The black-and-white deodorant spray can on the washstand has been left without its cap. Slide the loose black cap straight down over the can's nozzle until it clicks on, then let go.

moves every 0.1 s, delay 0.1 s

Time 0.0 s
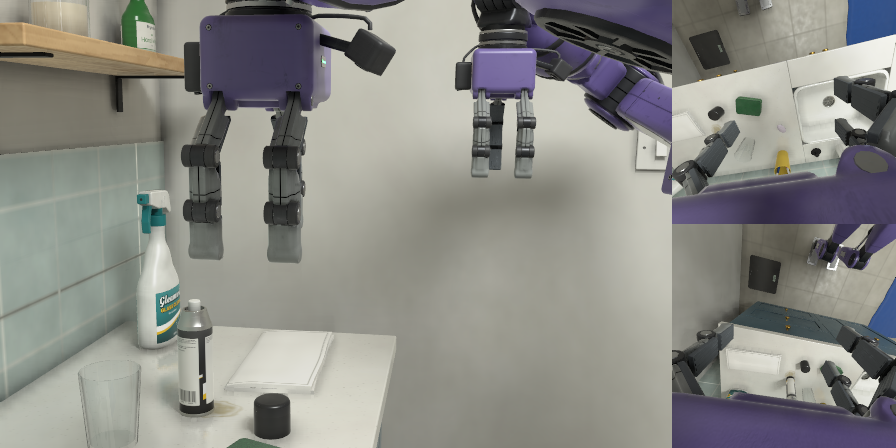C509 R555517491500600498484498401128e615489539 L487521383498600502487501401128e526481312

hold
R499501500
R495503502499501501500
R489508505498503502500e496512503
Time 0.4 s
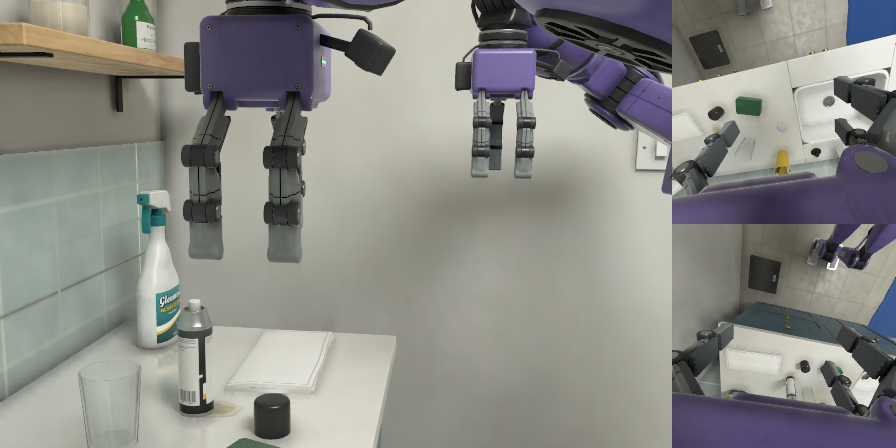C509 R555517491499600498484498401128e615489539 L487521383498600502487501401128e526480312

R481515508497504503500e492521504
R473521510497505505500e489527504
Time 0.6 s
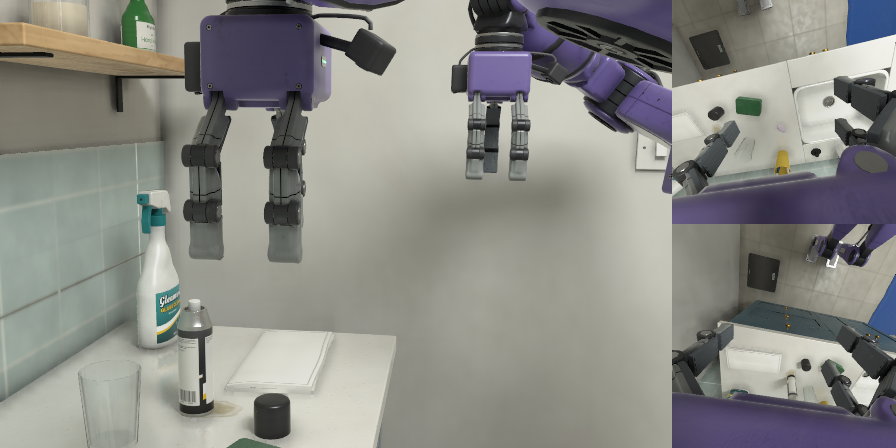C509 R552520493498600496481496402128e613493540 L487521383497600502487501401128e526480312

R466528510497507505500e485533504
R460532508497507506500e479537502 Le501497500
